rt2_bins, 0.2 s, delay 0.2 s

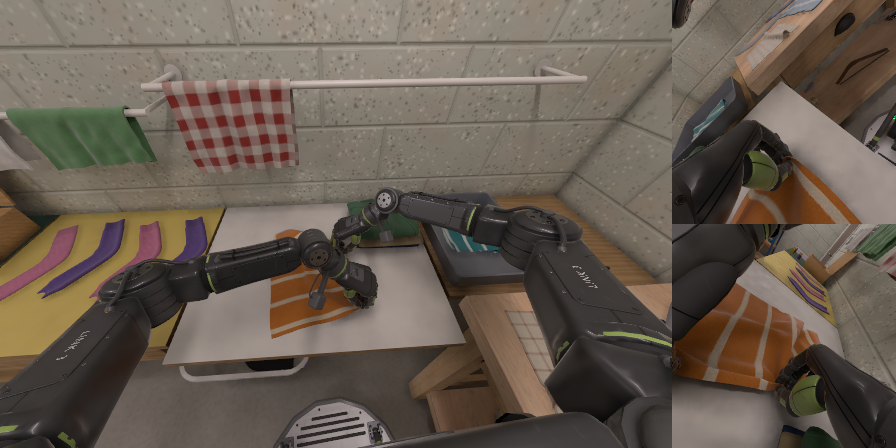R 536 -99 28, 1 5 -100, 16 99 5, 0, tips 17 44 122, 21 57 125, 4 54 124, -13 52 121, -28 54 110. L 363 -107 28, 0 0 -100, 23 97 0, 0, tips 17 -45 122, 21 -59 125, 4 -54 125, -13 -51 121, -27 -54 109. Base. Head -8 45. Camera 105 -12 588, 70 -10 -71, -14 -99 0

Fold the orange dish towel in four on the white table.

0 127 128 128 128 128 128 195 128 122 129 127 133 128 128 133 128 128 131 128 128 133 128 126 123 126 129 128 135 255 128 128 128 128 128 128 128 128 128 128 128 128 128 128 128 128 128 128 128 128
